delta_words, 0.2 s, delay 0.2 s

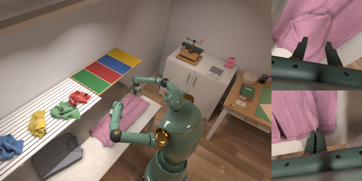R 106 1483 1447, 0 100 0, -81 0 58, 4. L -80 1390 1021, -14 98 10, 98 15 -9, 44. Base. Camera 2302, 5 70 71, 100 -8 0

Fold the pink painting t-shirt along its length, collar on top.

R right 4 up 5 near 4 tipaway 0 open 2 L right 0 B500500500
